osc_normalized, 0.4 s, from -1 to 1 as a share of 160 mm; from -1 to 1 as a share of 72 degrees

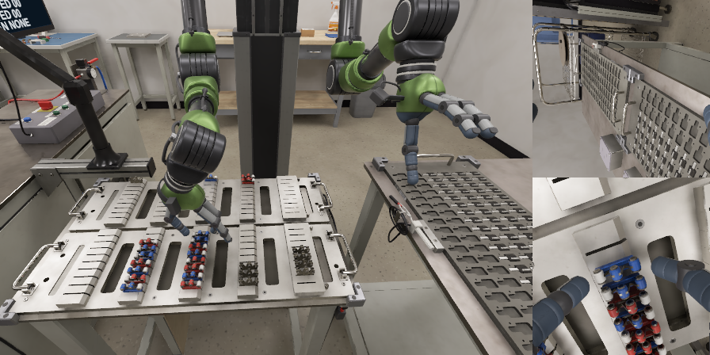R 588 -195 57, 0 14 -99, 23 96 14, 69, tips 0 -34 146, 12 31 147, -12 74 147. L 671 221 303, 88 0 -47, -47 0 -88, 126, tips 0 75 145, 12 -74 147, -12 -74 147. Base. Camera 987 -71 512, -79 6 -61, 6 100 2

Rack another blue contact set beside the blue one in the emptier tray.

[-0.002, -0.002, -0.039, 0.001, 0.005, 0.001, -0.10, 0.000, 0.000, 0.000, 0.000, 0.000, 0.000, 0.000, 0.000, 0.000, 0.000, 0.000, 0.000, 0.000, 0.000, 0.000, -1.00, 0.000, 0.000, 0.000, 0.000, 0.000, 0.000, 0.000, 0.000, 0.000, 0.000, 0.000, 0.000]
